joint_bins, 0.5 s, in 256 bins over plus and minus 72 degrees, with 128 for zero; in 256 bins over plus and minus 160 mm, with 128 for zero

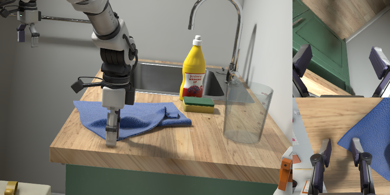R joints 155 46 117 -60 -48 73, 444 -435 17, 1 0 -100, 73 69 1, 36. L joints 147 0 97 0 -50 0, 563 248 108, 0 0 -100, 0 100 0, 96. Torso joints 606. Camera -123 -1124 412, 66 68 -31, 73 -68 9

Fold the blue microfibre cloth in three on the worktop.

126 126 127 131 130 127 48 128 128 128 128 128 128 255 128
